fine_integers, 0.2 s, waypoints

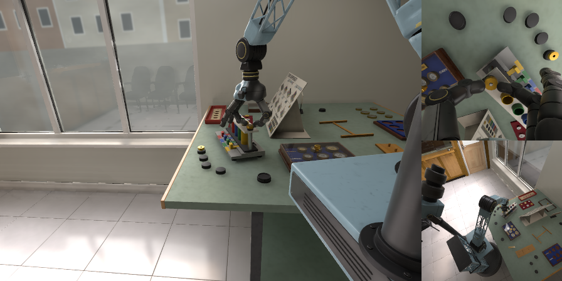R 628 194 141, 0 0 -100, 62 78 0, 22, tips 0 -25 159, 30 106 171, 0 20 160, -30 103 173. Base. Camera -233 431 441, 92 -9 -38, -11 -99 -5
62770,19402,14138,-10349,-29639,21,2153,0,-2469,15853,3035,10554,17098,0,2014,16029,-3034,10267,17258,0,0,0

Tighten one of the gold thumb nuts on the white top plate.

62779,19419,14022,-8124,-30325,26,2476,0,-2669,15853,3034,10656,17031,0,2214,16029,-3034,10288,17260,4,3,0
